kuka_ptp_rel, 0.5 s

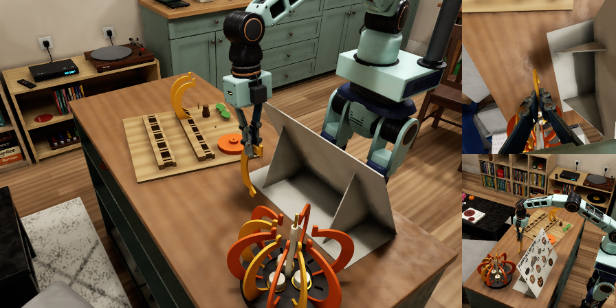R joints -16 54 -13 60 21 67 91, 662 150 219, -1 15 -99, -100 1 1, 5. Torso joints 458. Base. Camera 1103 730 716, -45 -68 -58, -84 55 0

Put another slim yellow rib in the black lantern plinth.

PTP_REL {A1 -8.29, A2 7.77, A3 -3.05, A4 -12.47, A5 2.42, A6 1.66, A7 26.43}
GRIP(0.0)
